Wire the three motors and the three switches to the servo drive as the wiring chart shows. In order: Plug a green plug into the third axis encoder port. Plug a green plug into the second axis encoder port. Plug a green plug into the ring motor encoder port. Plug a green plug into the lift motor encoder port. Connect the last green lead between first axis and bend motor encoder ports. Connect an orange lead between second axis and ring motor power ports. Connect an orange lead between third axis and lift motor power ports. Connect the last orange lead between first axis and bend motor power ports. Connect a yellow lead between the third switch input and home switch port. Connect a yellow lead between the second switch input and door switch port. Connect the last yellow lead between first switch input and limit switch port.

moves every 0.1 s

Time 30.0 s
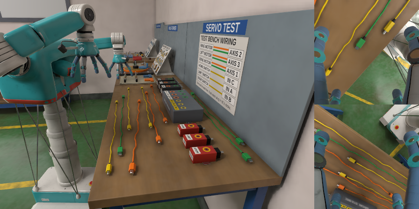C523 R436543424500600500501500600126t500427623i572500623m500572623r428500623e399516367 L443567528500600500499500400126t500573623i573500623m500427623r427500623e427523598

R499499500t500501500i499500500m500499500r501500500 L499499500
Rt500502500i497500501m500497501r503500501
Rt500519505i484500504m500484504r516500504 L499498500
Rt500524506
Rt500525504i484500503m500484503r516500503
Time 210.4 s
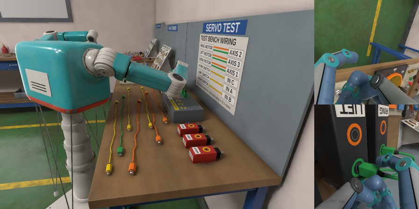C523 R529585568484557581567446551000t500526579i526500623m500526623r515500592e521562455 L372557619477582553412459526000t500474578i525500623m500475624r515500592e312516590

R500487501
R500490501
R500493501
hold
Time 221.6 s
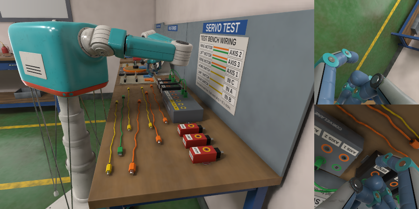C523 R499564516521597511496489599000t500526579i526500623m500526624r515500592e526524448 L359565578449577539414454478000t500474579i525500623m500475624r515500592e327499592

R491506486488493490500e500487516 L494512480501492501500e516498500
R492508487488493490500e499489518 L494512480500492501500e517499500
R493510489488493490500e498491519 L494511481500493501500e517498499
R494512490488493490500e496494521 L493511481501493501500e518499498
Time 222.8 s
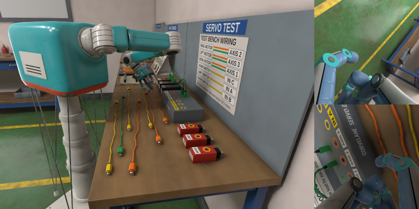C523 R494582504563575479474546585000t500526579i526500623m500526624r515500592e518517477 L351582553436573523428452450000t500474579i525500623m500475624r515500592e347507591

R499504497496497497500e495498510 L497503493500498500500
R499501498
R499499499 L499498499500499500500
hold
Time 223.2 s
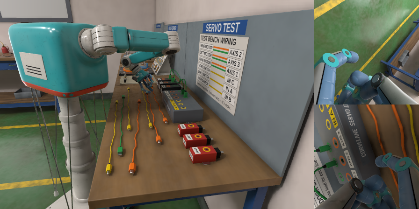C523 R494583504565573479473548583000t500526579i526500623m500526624r515500593e516516480 L351583551435573521429452449000t500474579i525500623m500475624r515500592e348509591

hold
hold
B500500496
L500499499 B500500488
B500500478
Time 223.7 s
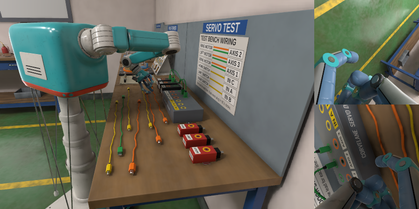C523 R494583503564573478474548583000t500526579i526500623m500526624r515500592e516516478 L351583552435573522428452450000t500474579i525500623m500475624r515500592e349509592

R500498498 L500499499 B500499469
B500498461
B500497454
L501498500 B500496448
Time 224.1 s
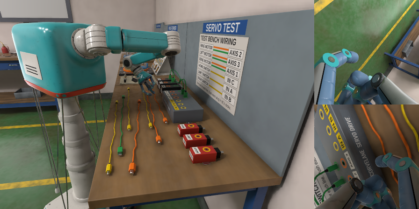C523 R496583491562573471483548586000t500526578i526500623m500526624r515500593e516516464 L360583556438573529423452458000t500474579i525500623m500475624r515500592e362509595

R500499499 B500494442
L500498500500501500500 B500493436
L500499500 B500490432
R500498500500501500500 B500488428
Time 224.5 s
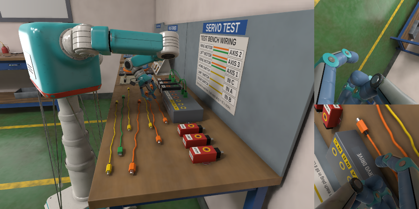C523 R497583470555573459501548588000t500526579i526500623m500526624r515500593e511516440 L377583561446573541416452475000t500474578i525500623m500475624r515500592e386509599

B500486428
R500499499 B499483427
B499480426
L500498499 B499478425
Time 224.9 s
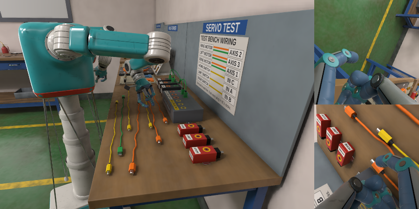C523 R493583445543573447522548585000t500526579i526500623m500526624r515500592e500516413 L398583562457573553413452495000t500474579i525500623m500475624r515500592e416509597

B499475427
B498472432
B498469436
B498466437
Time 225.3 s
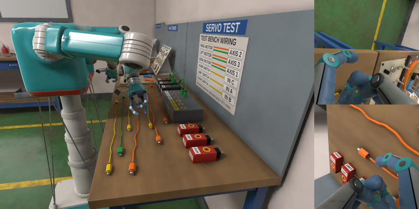C523 R484583423529573438542548577000t500526579i526500623m500526624r515500593e483516390 L420583559471573562414452516000t500474578i525500623m500475624r515500592e446509589

B497464444
B497461453
B497459450
B498457453
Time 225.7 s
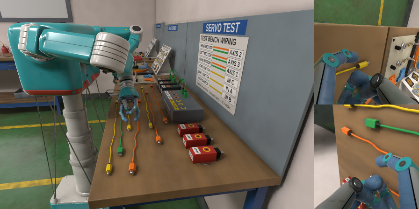C523 R475583409518573434554548569000t500526579i526500623m500526624r515500592e468516376 L434583554482573566418452531000t500474579i525500623m500475624r515500592e465509578

B499455458
B500454460
B501453468
L498499500 B503452473
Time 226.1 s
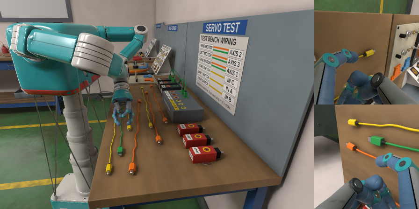C523 R468583402512573433560548564000t500526578i526500623m500526624r515500593e458516371 L440583550487573567421452538000t500474579i525500623m500475624r515500592e473509572

R499498500 B504451480
hold
R502498502500499500500 L500499501500499500500
L497498502
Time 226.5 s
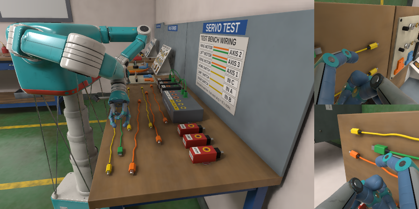C523 R466583399510573433562548562000t500526579i526500623m500526624r515500592e454516368 L443583548490573568422452540000t500474578i525500623m500475624r515500592e477509569

hold
hold
R499499500 L500499500
hold
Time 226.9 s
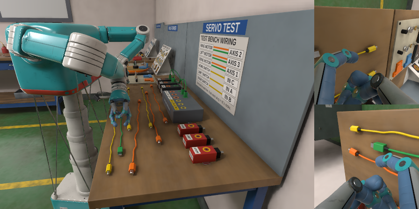C523 R466583400511573433561548563000t500526579i526500623m500526624r515500592e455516369 L442583549489573567422452539000t500474579i525500623m500475624r515500592e476509570

hold
hold
R499500499 L499500498 B500500500
R499502497e501494500 L499502496
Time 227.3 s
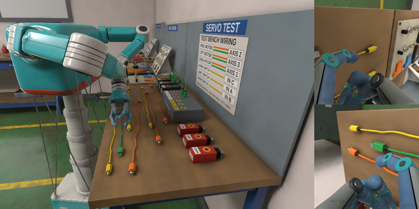C523 R465583399510573433562548562000t500526579i526500623m500526624r515500593e453516368 L443583548489573568422451540000t500474578i525500623m500475624r515500592e476509569

R497504491e500490499 L498504492
R503507493500499500500e502489502 L498507493500499500500
R504510491e501490502 L499510491
R498511488e500492500 L497511488
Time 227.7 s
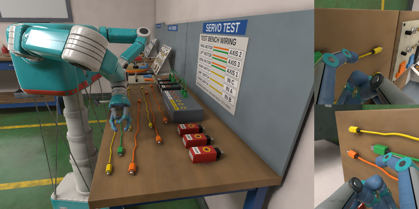C523 R467587396511573433561549563000t500526579i526500623m500526624r515500592e455512369 L442587545488573567422451539000t500474579i525500623m500475624r515500592e476512565

R496512485e499493498 L498512485
R498513485500501500500 L500513486500501500500
R500513487 L503512487
R499514488 L501512489
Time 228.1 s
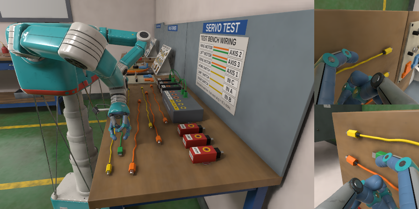C523 R467593390511573433561549562000t500526578i526500623m500526624r515500593e454512367 L442593539489573568422452539000t500474579i525500623m500475624r515500592e478518559

R498513491 L499512491
R499511494 L499512493
R500508496 L501508495
R500503498 L501504497
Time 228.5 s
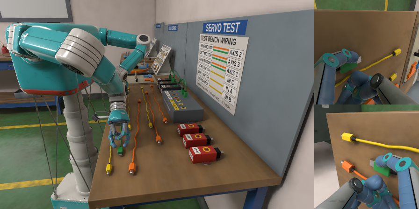C523 R467599387511573433561549562000t500526579i526500623m500526624r515500592e453515366 L443598536489573568422452539000t500474578i525500623m500475624r515500592e477523555

R499500499
R499499500
hold
hold
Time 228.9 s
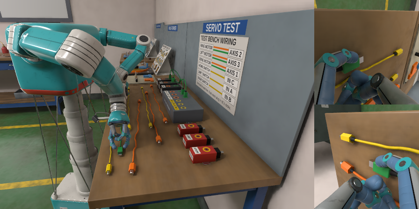C523 R467599387511573433561548562000t500526579i526500623m500526624r515500592e453515366 L443599535489573568422452539000t500474579i525500623m500475624r515500592e477523555

R500499500 L499499500
R500500500500500499500 L500500500
R500501500 L501501500499499500500
R500502500 L501502500
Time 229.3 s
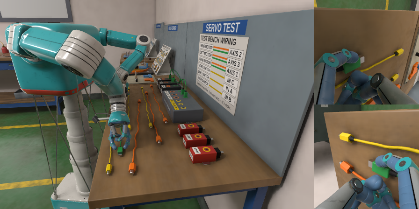C523 R467600387511573433562548562000t500526579i526500623m500526624r515500593e453516366 L443600535489573567422452539000t500474578i525500623m500475624r515500592e477523555

R500502500 L500503500
R499503500 L499503500
R499502500 L499502500
R499501500
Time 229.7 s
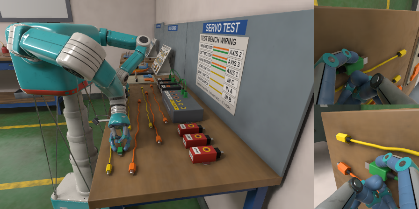C523 R467602387511573433562548562000t500526579i526500623m500526624r515500592e454517367 L443601535488574567421452539000t500474579i525500623m500475624r515500592e477525555

L499500500
R500499500 L499500500
R500499500
R500499500 L499500501
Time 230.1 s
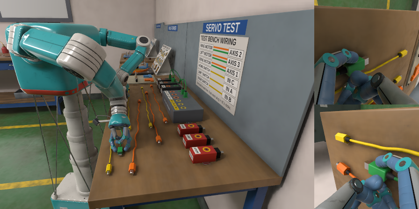C523 R467602386511573433562548562000t500526578i526500623m500526624r515500593e454517367 L443602535488574567421452539000t500474579i525500623m500475624r515500592e477525555

hold
R499499500
R499500500 L500499500
L500500499
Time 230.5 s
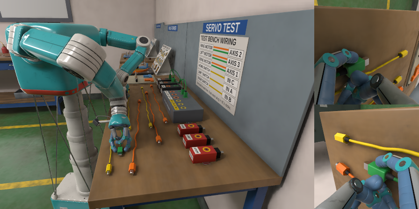C523 R467603386511573433562548562000t500526579i526500623m500526624r515500592e454518367 L443602535488574567422452539000t500474578i525500623m500475624r515500592e477525555

R499499501
R499499501 L499500500
R500500500
hold
